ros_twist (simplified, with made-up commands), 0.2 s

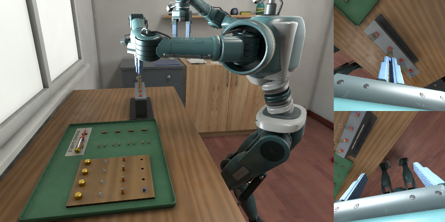R 417 -3 331, 0 0 -100, 0 -100 0, 110. L 521 200 200, 0 0 -100, 97 -25 0, 6. Base. Camera -187 1048 442, 51 -77 -38, -84 -55 0

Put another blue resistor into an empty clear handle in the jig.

right_twist: {linear: {x: 0.000, y: 0.000, z: 0.000}, angular: {x: 0.00, y: 0.00, z: 0.00}}
right_gripper: {position: 0.110}
left_twist: {linear: {x: 0.001, y: -0.006, z: -0.017}, angular: {x: 0.00, y: 0.00, z: 0.00}}
left_gripper: {position: 0.000}
cmd_vel: {linear: {x: 0.000, y: 0.000}, angular: {z: 0.00}}
